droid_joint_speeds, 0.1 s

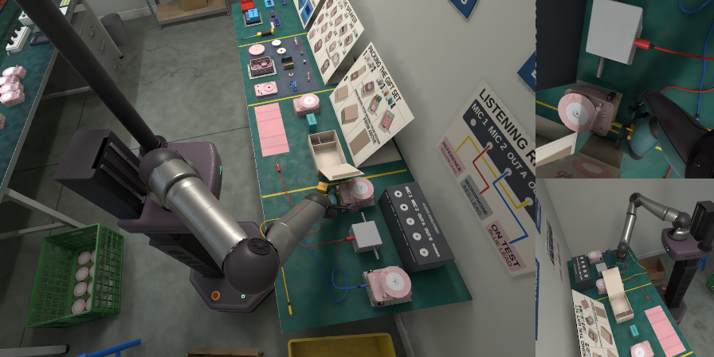R joints 44 81 48 105 81 -19 -15, 528 97 74, 29 85 -45, 8 -49 -87, 10, tips 17 29 107, 18 64 108, 7 43 74, -10 40 66, -21 39 59. Torso joints 879. Base. Camera 402 -338 997, -12 49 -87, 99 4 -11

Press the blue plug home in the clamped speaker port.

[0.11, -0.40, 0.04, 0.32, -0.36, -0.28, 0.43, 0.90, 0.000, 0.000, 0.000, 0.000, 0.000, 0.000, 0.000, 0.000, 0.000, 0.000, 0.000, 0.000, 0.000, 0.000, 0.000, -0.003, 0.000, 0.000, 0.00]
